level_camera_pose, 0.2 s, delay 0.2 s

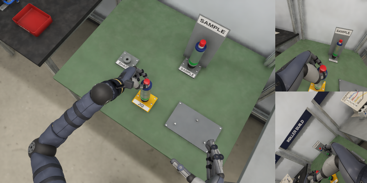R 148 595 44, -43 10 90, 90 13 42, 96, tips 15 -12 123, 21 106 124, 4 106 125, -13 107 122, -28 104 102. L 31 805 337, 69 73 -3, -5 1 -100, 9, tips 16 -30 124, 16 -64 125, 7 -45 63, -10 -43 56, -22 -42 51. Camera 1052, 0 94 34, 100 0 0
R537649261457510590590513542096t500500500i500500500m500500500r500500500l500500500 L508701334569573497495501400009t500500500i500500500m500500500r500500500l500500500

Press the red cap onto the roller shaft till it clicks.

L508698334568573496495500400000t501473489i505528488
